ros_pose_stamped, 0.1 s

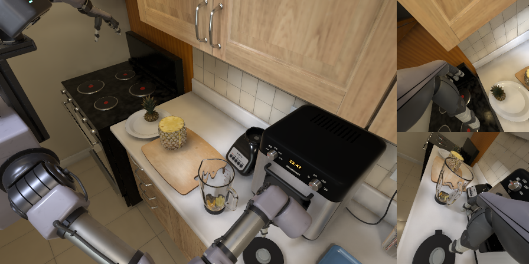R 467 -540 1103, 0 1 -100, 61 79 0, 78, tips 15 1 125, 25 93 126, 5 93 125, -15 93 122, -37 90 109. L 592 425 1431, 0 0 -100, -100 0 0, 96, tips 15 12 123, 26 -105 124, 5 -106 125, -16 -106 122, -40 -102 103. Base. Camera 51 -687 1841, 53 53 -66, 69 -72 -2
right_pose: {position: {x: 0.4669, y: -0.5402, z: 1.1033}, orientation: {x: -0.321, y: -0.947, z: -0.003, w: 0.002}}
right_gripper: {position: 0.0775}
right_thumb: {thumb_x: 0.0149, thumb_y: 0.0005, thumb_z: 0.1249}
right_index: {index_x: 0.0247, index_y: 0.0930, index_z: 0.1256}
right_middle: {middle_x: 0.0050, middle_y: 0.0931, middle_z: 0.1254}
right_ring: {ring_x: -0.0149, ring_y: 0.0934, ring_z: 0.1219}
right_little: {little_x: -0.0372, little_y: 0.0904, little_z: 0.1086}
left_pose: {position: {x: 0.5923, y: 0.4249, z: 1.4309}, orientation: {x: 0.707, y: -0.707, z: 0.000, w: 0.000}}
left_gripper: {position: 0.0960}
left_thumb: {thumb_x: 0.0150, thumb_y: 0.0120, thumb_z: 0.1231}
left_index: {index_x: 0.0259, index_y: -0.1054, index_z: 0.1244}
left_middle: {middle_x: 0.0050, middle_y: -0.1062, middle_z: 0.1253}
left_ring: {ring_x: -0.0161, ring_y: -0.1064, ring_z: 0.1217}
left_little: {little_x: -0.0397, little_y: -0.1020, little_z: 0.1032}
base: {forward: 0.0000, left: 0.0000, turn_left: 0.000}

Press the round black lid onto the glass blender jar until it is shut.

right_pose: {position: {x: 0.4633, y: -0.5713, z: 1.0653}, orientation: {x: -0.321, y: -0.947, z: 0.000, w: 0.001}}
right_gripper: {position: 0.0777}
right_thumb: {thumb_x: 0.0150, thumb_y: 0.0005, thumb_z: 0.1249}
right_index: {index_x: 0.0247, index_y: 0.0933, index_z: 0.1256}
right_middle: {middle_x: 0.0050, middle_y: 0.0934, middle_z: 0.1253}
right_ring: {ring_x: -0.0150, ring_y: 0.0936, ring_z: 0.1219}
right_little: {little_x: -0.0377, little_y: 0.0923, little_z: 0.1084}
left_pose: {position: {x: 0.5923, y: 0.4249, z: 1.4310}, orientation: {x: 0.707, y: -0.707, z: 0.000, w: 0.000}}
base: {forward: 0.0001, left: 0.0002, turn_left: 0.000}
